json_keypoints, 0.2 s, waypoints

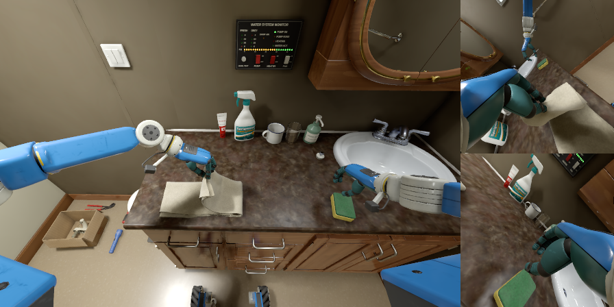R 468 -380 947, 17 3 -98, 97 16 17, 32, tips 15 23 125, 21 71 125, 4 70 126. L 494 76 977, 1 -23 -97, -1 97 -23, 0, tips 15 -35 125, 22 -49 125, 2 -47 125. Base. Head 0 46. Camera 134 -1 1452, 70 0 -72, 0 -100 0
{"right": {"points": [447.7, -383.1, 1065.3, 442.9, -383.9, 942.6, 493.5, -375.4, 951.6], "thumb": [15.3, 23.3, 124.6], "index": [21.1, 70.7, 125.4], "middle": [4.1, 70.0, 125.5]}, "left": {"points": [493.5, 103.5, 1094.2, 494.2, 86.0, 975.1, 494.5, 66.6, 979.6], "thumb": [14.8, -35.0, 124.6], "index": [22.2, -49.3, 125.4], "middle": [2.2, -47.4, 124.6]}, "base": [0.0, 0.0, 0.000], "head": [0.000, 0.798]}

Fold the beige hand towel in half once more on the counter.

{"right": {"points": [447.5, -383.2, 1065.3, 442.5, -384.1, 942.6, 493.5, -375.5, 951.7], "thumb": [15.3, 23.4, 124.6], "middle": [4.0, 70.4, 125.8]}, "left": {"points": [494.8, 159.9, 1070.0, 495.8, 135.1, 952.2, 496.4, 116.0, 957.9], "thumb": [19.6, -69.7, 108.5], "index": [18.0, -27.2, 113.8], "middle": [5.5, -38.3, 119.3]}}
